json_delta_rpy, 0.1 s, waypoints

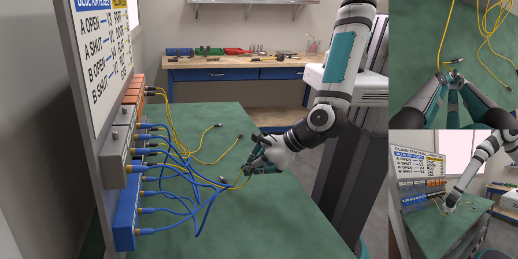R 482 390 89, 61 -28 -74, -60 -77 -20, 0, tips 0 -4 147, 8 -1 151, 4 7 151, -5 6 151, -9 -3 151. Base. Camera 638 1001 520, 1 -90 -45, -100 -1 1

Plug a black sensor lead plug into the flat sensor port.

{"arm": {"position": {"x": -13.6, "y": 24.7, "z": -28.9}, "rotation": {"roll": 0.1, "pitch": 0.0, "yaw": 1.0}, "grip": 0.34, "thumb": {"thumb_x": 0.0, "thumb_y": 29.1, "thumb_z": -23.7}, "index": {"index_x": -46.8, "index_y": 14.1, "index_z": -39.2}, "middle": {"middle_x": -27.6, "middle_y": -39.8, "middle_z": -39.5}, "ring": {"ring_x": 29.1, "ring_y": -38.3, "ring_z": -39.4}, "little": {"little_x": 47.7, "little_y": 15.9, "little_z": -39.7}}, "base": {"forward": 0.3, "left": 0.0, "turn_left": 0.0}}
